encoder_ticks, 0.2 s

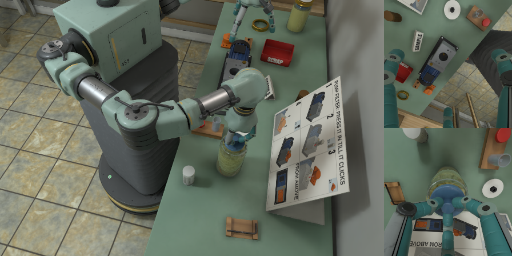R joints 98 9 -91 78 -119 112 123, 532 9 192, 0 0 -100, 0 100 0, 17, tips 0 -17 146, 14 8 146, -14 8 146. L joints 126 56 -88 116 -110 139 -77, 358 278 371, 0 0 -100, 0 -100 0, 142, tips 0 82 147, 71 -41 147, -71 -41 147. Torso joints 405. Base. Camera 726 -457 943, -35 45 -82, 77 64 2
3161,2147,1013,2940,691,3322,3449,17,0,-17,146,14,8,146,-14,8,146,3483,2685,1047,3370,797,3631,1170,142,0,82,147,71,-41,147,-71,-41,147,405,0,0,2048

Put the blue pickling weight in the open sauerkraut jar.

3147,2148,1009,2942,684,3309,3456,2,0,-10,143,6,4,141,-4,3,141,3483,2685,1047,3370,797,3631,1170,142,0,82,147,71,-41,147,-71,-41,147,405,0,0,2048
